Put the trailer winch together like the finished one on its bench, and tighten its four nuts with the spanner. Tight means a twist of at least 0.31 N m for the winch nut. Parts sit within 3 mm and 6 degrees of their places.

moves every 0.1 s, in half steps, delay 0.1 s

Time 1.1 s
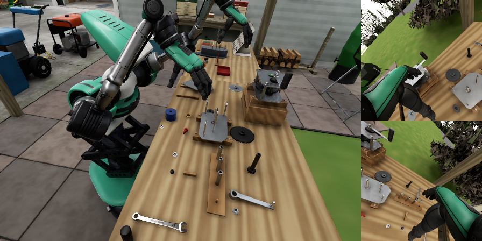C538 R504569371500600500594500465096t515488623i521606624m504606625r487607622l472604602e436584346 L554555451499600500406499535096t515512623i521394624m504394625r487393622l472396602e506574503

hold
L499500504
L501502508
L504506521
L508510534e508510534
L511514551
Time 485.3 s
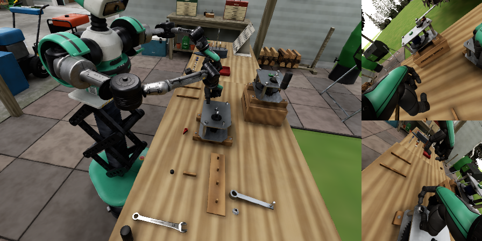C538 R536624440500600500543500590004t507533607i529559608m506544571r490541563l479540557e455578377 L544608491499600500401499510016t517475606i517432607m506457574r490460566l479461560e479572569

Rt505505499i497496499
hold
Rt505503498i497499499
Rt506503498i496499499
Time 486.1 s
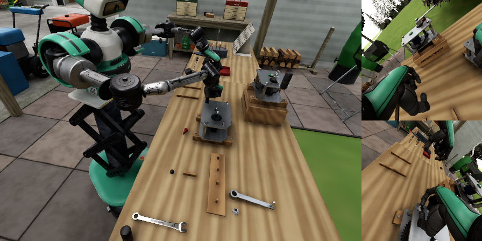C538 R536623440500600500543500590004t515533608i520559608m506544571r490541563l479540557e455578376 L544608491499600500401499510016t517475606i517432607m506457574r490460566l479461560e479572569

Ri499497499
Rt503498499i499504500
R497500504t502496500i499507501
Rt500496500i500507501
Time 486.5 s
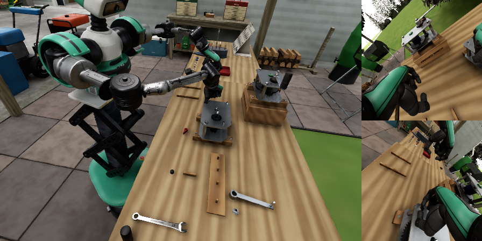C538 R536624440500600500543500590006t519531607i518561607m506544571r490541563l479540557e455578376 L544608491499600500401499510016t517475606i517432607m506457574r490460566l479461560e479572569

Rt496498500i504503500
Rt491500500i508499500
Rt489502500i511497500
Rt491503500i508496500
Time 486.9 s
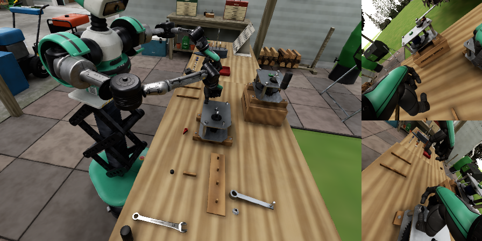C538 R536624440500600500543500590010t510529607i526564608m506544571r490541563l479540557e455578376 L544608491499600500401499510016t517475606i517432607m506457574r490460566l479461560e479572569

Rt497504499i503495499
Rt502506499i498493499
Rt504507499i495493498
Rt505505500
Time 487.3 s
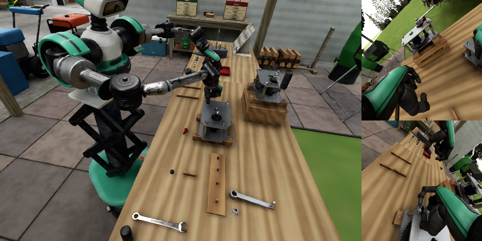C538 R536624440500600500543500590003t508533607i528558607m506544571r490541563l479540557e455578376 L544608491499600500401499510016t517475606i517432607m506457574r490460566l479461560e479572569

Rt504504499
Rt505503499i498498499
Rt505502499i497499499
Rt505501499i496500499
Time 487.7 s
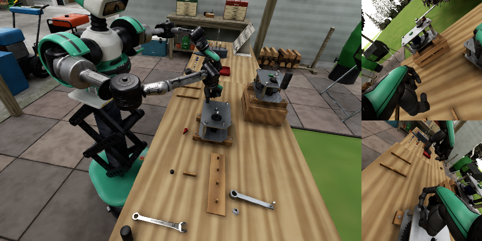C538 R536623440500600500543500590000t511535607i525556607m506544571r490541563l479540557e455578376 L544608491499600500401499510016t517475606i517432607m506457574r490460566l479461560e479572569

Rt506501499i496499499
Rt506502499i496499499
Rt505502499i497498499
Rt504502499
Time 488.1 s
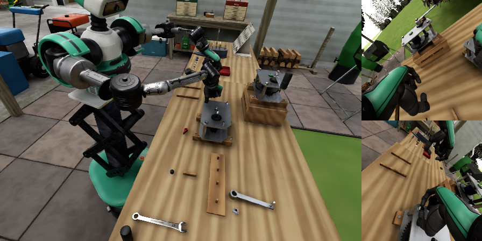C538 R536624440500600500543500590002t517534607i519559607m506544571r490541563l479540557e455578376 L544608491499600500401499510016t517475606i517432607m506457574r490460566l479461560e479572569

Rt502497500i498503500
Rt502495500i499507501
Rt501495500i499507501
R500500500t497497500i502505500
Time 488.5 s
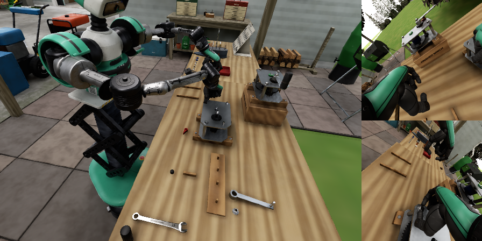C538 R536624440500600500543500590010t519529606i518564608m506544571r490541563l479540557e455578376 L544608491499600500401499510016t517475606i517432607m506457574r490460566l479461560e479572569

Rt493500500i507501500
Rt489502500i510498500
Rt490502500i510496500
Rt495503500i505495499
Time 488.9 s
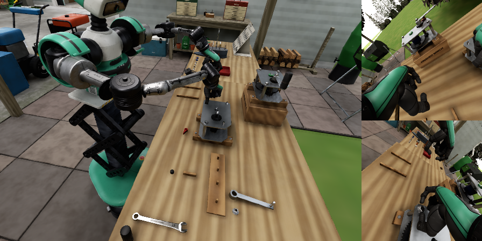C538 R536624440500600500543500590009t508530606i528564608m506544571r490541563l479540557e455578376 L544608491499600500401499510016t517475606i517432607m506457574r490460566l479461560e479572569

Rt500505500i499494499
Rt504507499i496493498
Rt505506500i496494499
Rt504505499
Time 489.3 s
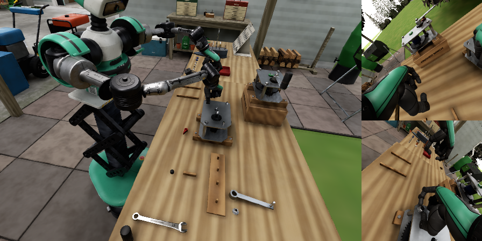C538 R536624440500600500543500590002t508534607i527557607m506544571r490541563l479540557e455578376 L544608491499600500401499510016t517475606i517432607m506457574r490460566l479461560e479572569

Rt504504498i497498499
Rt505503498
Rt506503498i496499499
Rt507503498i496499499
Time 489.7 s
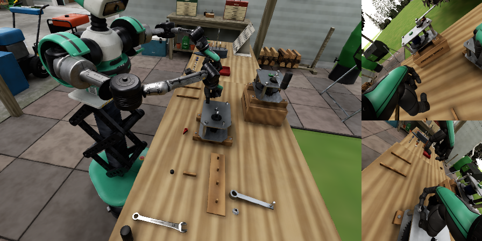C538 R536624440500600500543500590003t511533608i525558608m506544571r490541563l479540557e455578376 L544608491499600500401499510016t517475606i517432607m506457574r490460566l479461560e479572569

Rt507503497i496498498
Rt506504497i497498498
Rt505504497
Rt502499499i498502501
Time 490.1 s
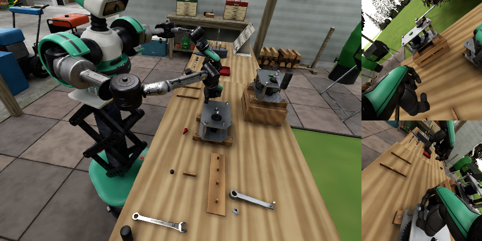C538 R536624440500600500543500590005t517532608i520560607m506544571r490541563l479540557e455578376 L544608491499600500401499510016t517475606i517432607m506457574r490460566l479461560e479572569

Rt501498499i498504501
Rt501497499i498507501
Rt500497499i501506500
Rt495499500i505502500
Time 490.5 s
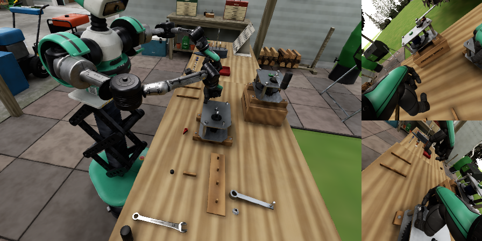C538 R536624440500600500543500590011t519529607i518566608m506544571r490541563l479540557e455578376 L544608491499600500401499510016t517475606i517432607m506457574r490460566l479461560e479572569

Rt490501500i509498500
Rt489502500i510496500
Rt493503500i507496500
Rt498504500i501495500
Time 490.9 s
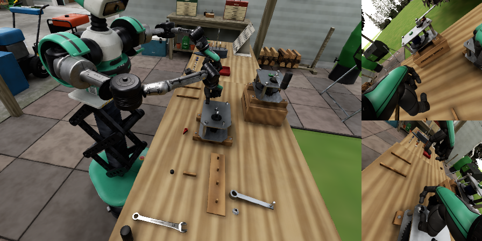C538 R536624440500600500543500590009t508530607i528563608m506544571r490541563l479540557e455578376 L544608491499600500401499510016t517475606i517432607m506457574r490460566l479461560e479572569

Rt502506499i497493499
Rt505507499i496493498
Rt505505499
Ri498498499
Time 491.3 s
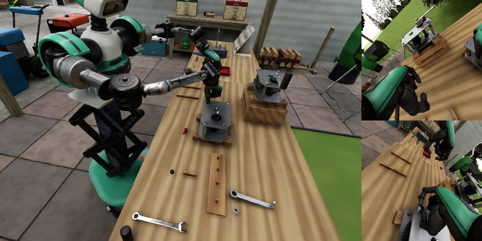C538 R536624440500600500543500590001t508534607i527556607m506544571r490541563l479540557e455578376 L544608491499600500401499510016t517475606i517432607m506457574r490460566l479461560e479572569

Rt505503498i497499499
Rt506503498i496499499
Rt507503498i496499499
Rt507503498i496498499
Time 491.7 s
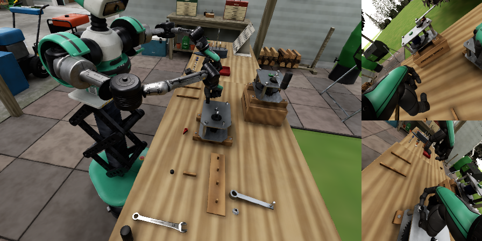C538 R536624440500600500543500590003t511534607i523558608m506544571r490541563l479540557e455578376 L544608491499600500401499510016t517475606i517432607m506457574r490460566l479461560e479572569

Rt507503498i497498499
Ri497498498
Rt504504497i498498499
Rt502498499i498504501
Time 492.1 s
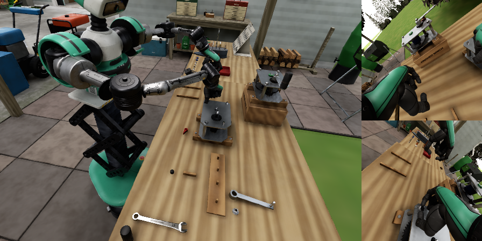C538 R536624440500600500543500590004t517532608i519559607m506544571r490541563l479540557e455578376 L544608491499600500401499510016t517475606i517432607m506457574r490460566l479461560e479572569

Rt502497499i499506501
Rt501496499i500507500
Rt497498500i503504500
Rt492500500i508500500
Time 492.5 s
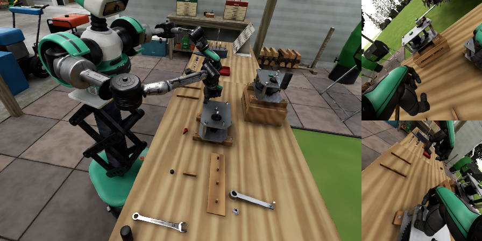C538 R536624440500600500543500590011t519529607i518565608m506544571r490541563l479540557e455578376 L544608491499600500401499510016t517475606i517432607m506457574r490460566l479461560e479572569

Rt488502500i510497500
Rt490502500i509496500
Rt496503500i504495500
Rt501506499i498494499
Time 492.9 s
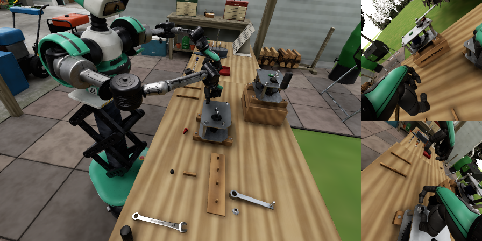C538 R536624440500600500543500590007t506531607i530562608m506544571r490541563l479540557e455578376 L544608491499600500401499510016t517475606i517432607m506457574r490460566l479461560e479572569

Rt504508499i495493498
Rt505506499
Rt505504499
Ri498498499
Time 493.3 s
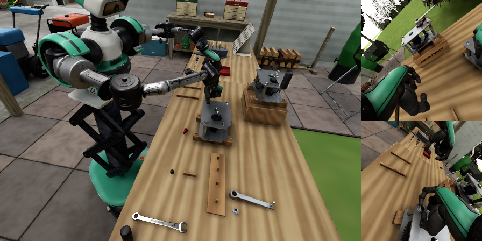C538 R536624440500600500543500590002t509534607i526557607m506544571r490541563l479540557e455578376 L544608491499600500401499510016t517475606i517432607m506457574r490460566l479461560e479572569

Rt505503498i497498499
Rt506503498i496498499
Rt507503498i496498499
Rt507503497i496498498
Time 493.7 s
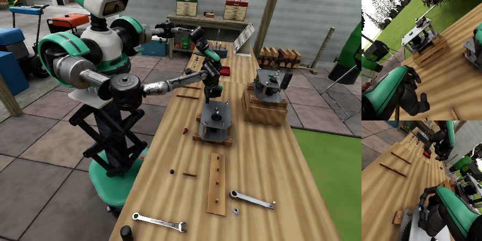C538 R536623440500600500543500590003t512533608i523559608m506544571r490541563l479540557e455578376 L544608491499600500401499510016t517475606i517432607m506457574r490460566l479461560e479572569

Rt506504497i497497498
Ri498497498
Rt502498499i498502500
Rt501497499i498505500
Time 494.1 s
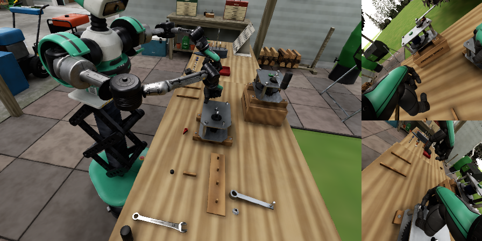C538 R536624440500600500543500590005t518532607i519559608m506544571r490541563l479540557e455578376 L544608491499600500401499510016t517475606i517432607m506457574r490460566l479461560e479572569

Rt501496500i499507501
Rt499498500i502505500
Rt494499500i506501500
Rt490501500i510498500
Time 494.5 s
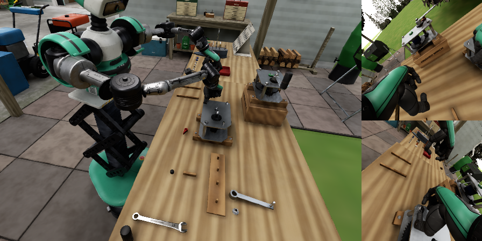C538 R536624440500600500543500590011t517528607i520566608m506544571r490541563l479540557e455578377 L544608491499600500401499510016t517475606i517432607m506457574r490460566l479461560e479572569

Rt489502500i510496500
Rt493503500i505496500
Rt499505500i500494499
Rt503507499i496493498
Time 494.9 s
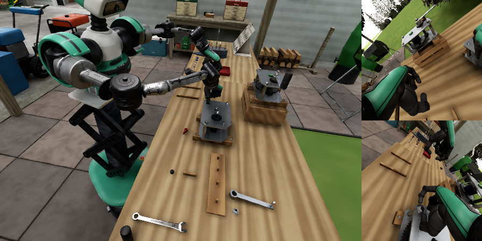C538 R536624440500600500543500590007t506531607i529562608m506544571r490541563l479540557e455578376 L544608491499600500401499510016t517475606i517432607m506457574r490460566l479461560e479572569

Rt505507499i496493498
Rt505505499i497496499
hold
Rt505503498i497498499
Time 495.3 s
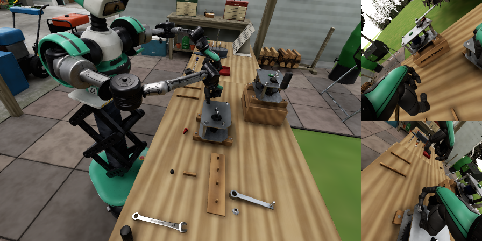C538 R536624440500600500543500590001t509534607i526557607m506544571r490541563l479540557e455578376 L544608491499600500401499510016t517475606i517432607m506457574r490460566l479461560e479572569

Rt506503498i496498499
Rt507503498
Rt507503497i496498498
Rt506504497i496498498
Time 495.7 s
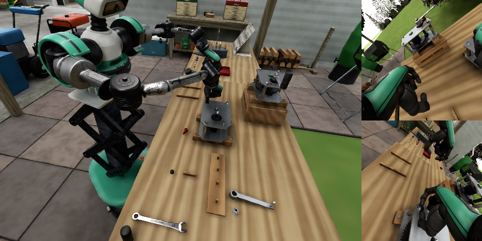C538 R536623440500600500543500590004t513533608i523559608m506544571r490541563l479540557e455578376 L544608491499600500401499510016t517475606i517432607m506457574r490460566l479461560e479572569

Rt506504497
hold
Rt502498499i499504500
Rt502496499i499506500
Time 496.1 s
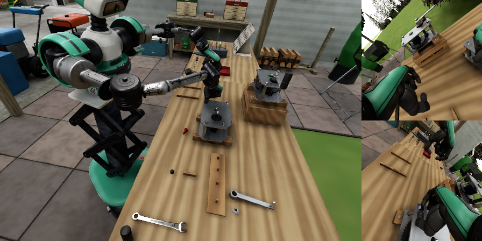C538 R536624440500600500543500590005t518532607i519560608m506544571r490541563l479540557e455578376 L544608491499600500401499510016t517475606i517432607m506457574r490460566l479461560e479572569

Rt500496500i500506501
R500500500t496498500i504503500
Rt490500500i508500500
Rt488502500i510497500
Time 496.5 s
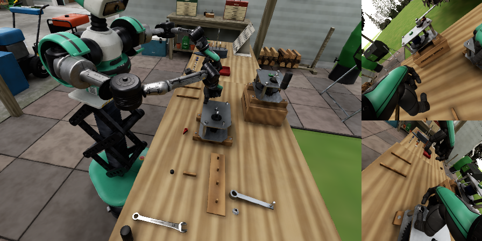C538 R536624440500600500543500590011t517528607i521566608m506544571r490541563l479540557e455578376 L544608491499600500401499510016t517475606i517432607m506457574r490460566l479461560e479572569

Rt491503500i507496500
Rt497504500i503495500
Rt502506500i498493499
Rt505507499i496493498
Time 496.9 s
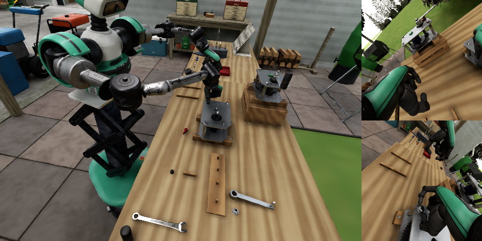C538 R536624440500600500543500590005t507532607i529561608m506544571r490541563l479540557e455578376 L544608491499600500401499510016t517475606i517432607m506457574r490460566l479461560e479572569

Rt505505499
hold
Rt505503498i497498499
Rt506503498
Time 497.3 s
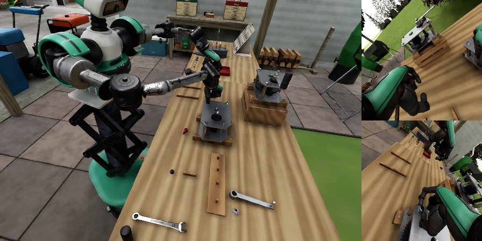C538 R536624440500600500543500590001t509534607i526557607m506544571r490541563l479540557e455578376 L544608491499600500401499510016t517475606i517432607m506457574r490460566l479461560e479572569

Rt507503498i496499499
Rt507503498i496498499
Rt507503497i496498498
Ri496497498
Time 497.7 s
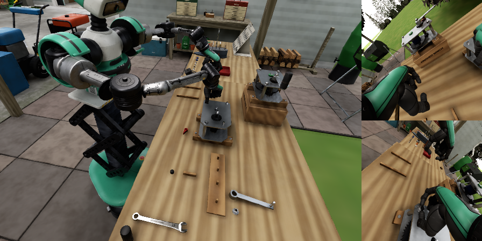C538 R536624440500600500543500590004t515533608i522559608m506544571r490541563l479540557e455578376 L544608491499600500401499510016t517475606i517432607m506457574r490460566l479461560e479572569

Rt505504497
Rt502498499i498502500
Rt501497499i499505501
Rt500497499i499507501
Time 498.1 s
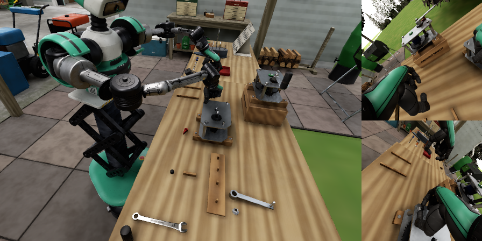C538 R536624440500600500543500590006t519531607i518560607m506544571r490541563l479540557e455578376 L544608491499600500401499510016t517475606i517432607m506457574r490460566l479461560e479572569

Rt497498500i502505501
Rt493500500i507501500
Rt489501500i510497500
Rt490502500i510496499
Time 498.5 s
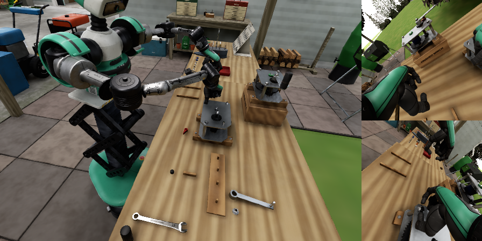C538 R536624440500600500543500590011t514529607i523566608m506544571r490541563l479540557e455578376 L544608491499600500401499510016t517475606i517432607m506457574r490460566l479461560e479572569

Rt495503500i505495499
Rt500505500i499494499
Rt504507499i496493499
Rt505506499i496494499
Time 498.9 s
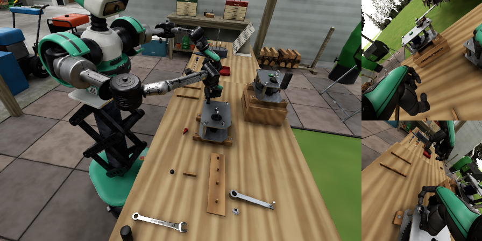C538 R536624440500600500543500590004t508533607i528559607m506544571r490541563l479540557e455578376 L544608491499600500401499510016t517475606i517432607m506457574r490460566l479461560e479572569

hold
Rt505503499i498498499
Ri497499498
Rt506503498i496499498
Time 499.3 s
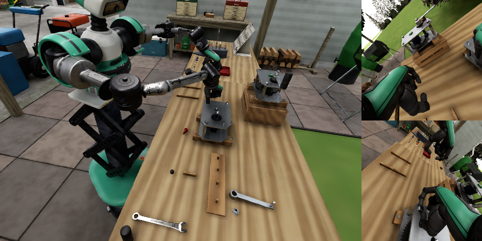C538 R536624440500600500543500590002t510534607i526557607m506544571r490541563l479540557e455578376 L544608491499600500401499510016t517475606i517432607m506457574r490460566l479461560e479572569

Rt506503498i496499499
Rt507503497i496498499
Rt506503497
Rt506504497i498498499
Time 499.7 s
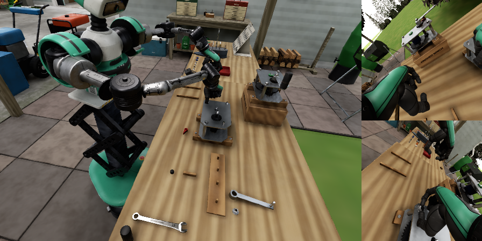C538 R536624440500600500543500590004t516533608i520559607m506544571r490541563l479540557e455578376 L544608491499600500401499510016t517475606i517432607m506457574r490460566l479461560e479572569

Rt503498499i498502500
Rt502498499i498505500
Rt501496500i499507501
Rt499497500i501505501
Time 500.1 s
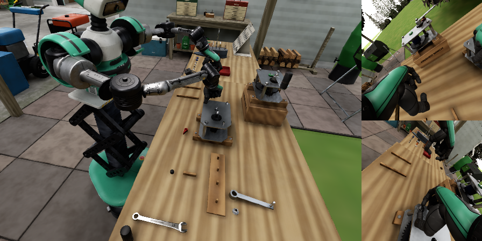C538 R536624440500600500543500590008t519530607i518562607m506544571r490541563l479540557e455578376 L544608491499600500401499510016t517475606i517432607m506457574r490460566l479461560e479572569

Rt495499500i505502500
Rt490501500i509499500
Rt489502500i510496500
Rt492503500i507495500
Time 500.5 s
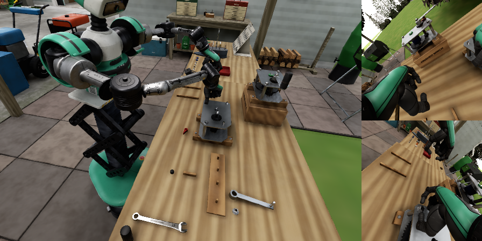C538 R536624440500600500543500590010t510529607i527564608m506544571r490541563l479540557e455578377 L544608491499600500401499510016t517475606i517432607m506457574r490460566l479461560e479572569

Rt498504499i501494499
Rt503507499i497493498
Rt505507499i496493498
Ri497496499
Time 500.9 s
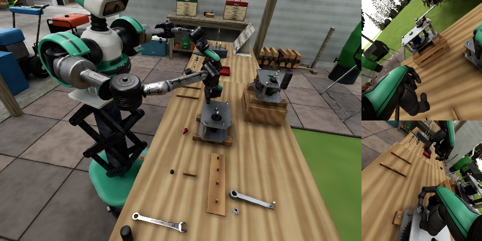C538 R536624440500600500543500590002t508534607i527557607m506544571r490541563l479540557e455578376 L544608491499600500401499510016t517475606i517432607m506457574r490460566l479461560e479572569

Rt504503499i497498499
Rt504501499i497499499
Rt505501499i497499499
Rt506502499i497499499
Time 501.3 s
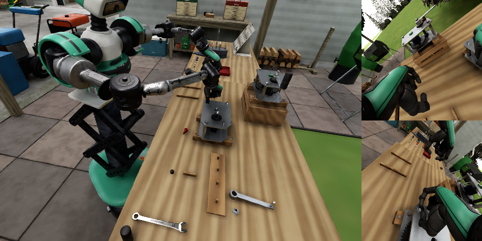C538 R536624440500600500543500590001t512535606i524557607m506544571r490541563l479540557e455578376 L544608491499600500401499510016t517475606i517432607m506457574r490460566l479461560e479572569

Rt506502499i496499499
Rt506502499i496499499
Ri497498499
Rt504502499i498498499
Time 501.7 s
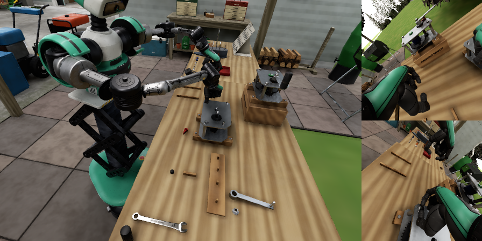C538 R536624440500600500543500590002t517534607i520559607m506544571r490541563l479540557e455578376 L544608491499600500401499510016t517475606i517432607m506457574r490460566l479461560e479572569

Rt501497500i498504500
Rt501495500i498507500
Rt500495500i499507500
Rt497497500i503504500
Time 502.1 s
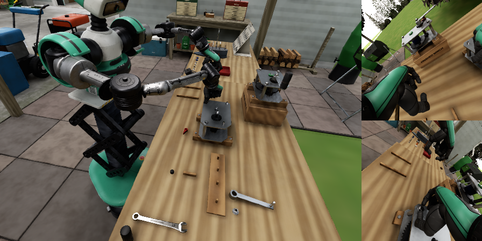C538 R536624440500600500543500590009t519530606i518564607m506544571r490541563l479540557e455578376 L544608491499600500401499510016t517475606i517432607m506457574r490460566l479461560e479572569

Rt492500500i508500500
Rt489502501i511497501
Rt490503500i509496500
Rt496504500i504495500
